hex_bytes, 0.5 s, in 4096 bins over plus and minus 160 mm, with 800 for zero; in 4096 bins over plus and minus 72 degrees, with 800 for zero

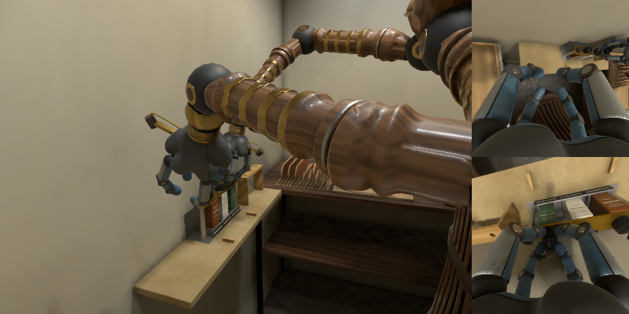R -46 396 1150, -23 97 10, -96 -20 -19, 32, tips 0 -26 179, 25 0 179, 0 26 179, -25 0 179. L -110 255 689, -25 79 56, -32 -61 72, 43, tips 0 31 179, 31 0 179, 0 -31 179, -31 0 179. Base. Camera 552, -1 27 96, 100 4 0

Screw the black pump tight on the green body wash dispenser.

7FD7FC80B806802CA9EF68008997AC72680078C7FD71F78B8DB7F7786800800800800800800C7B800800800800800800800800800800800800800800800
